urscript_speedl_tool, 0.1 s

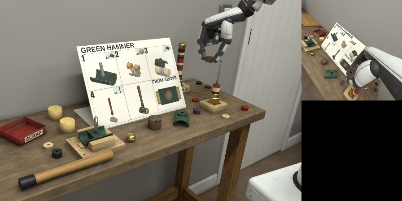R 242 311 1141, -11 98 -14, -86 -3 51, 11, tips 21 43 176, 22 88 178, 9 64 89, -14 61 80, -31 59 72. Base. Camera 561, 3 41 91, 100 -7 0

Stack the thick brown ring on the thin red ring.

speedl(in_tool([-0.188, -0.015, -0.029, 0.03, 0.05, 0.19]), a=5)
rq_move(255)
set_thumb([0.000, 0.000, 0.000])
set_index([0.000, 0.000, 0.000])
set_middle([0.000, 0.000, 0.000])
set_ring([0.000, 0.000, 0.000])
set_little([0.000, 0.000, 0.000])
set_base([0.000, 0.000, 0.00])
